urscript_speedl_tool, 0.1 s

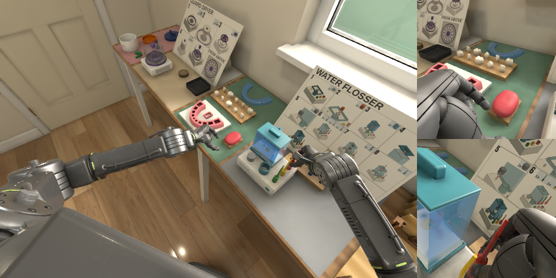R 278 587 347, -31 93 17, 50 1 86, 4, tips 13 27 104, 14 49 105, 6 38 52, -9 36 47, -18 35 42. L 28 574 417, 64 77 0, -1 0 -100, 24, tips 13 -14 104, 13 -64 105, 5 -37 62, -8 -34 56, -18 -33 50. Base. Camera 684, 0 80 60, 100 0 0

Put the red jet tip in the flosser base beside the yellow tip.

speedl(in_tool([-0.006, -0.001, 0.022, 0.00, 0.00, 0.00]), a=5) # right
rq_move(255) # right
set_thumb([0.000, 0.000, 0.000]) # right
set_index([0.000, 0.000, 0.000]) # right
set_middle([0.000, 0.000, 0.000]) # right
set_ring([0.000, 0.000, 0.000]) # right
set_little([0.000, 0.000, 0.000]) # right
speedl(in_tool([0.000, 0.000, 0.000, 0.00, 0.00, 0.00]), a=5) # left
rq_move(179) # left
set_thumb([0.000, 0.000, 0.000]) # left
set_index([0.000, 0.000, 0.000]) # left
set_middle([0.000, 0.000, 0.000]) # left
set_ring([0.000, 0.000, 0.000]) # left
set_little([0.000, 0.000, 0.000]) # left
set_base([0.000, 0.000, 0.00])
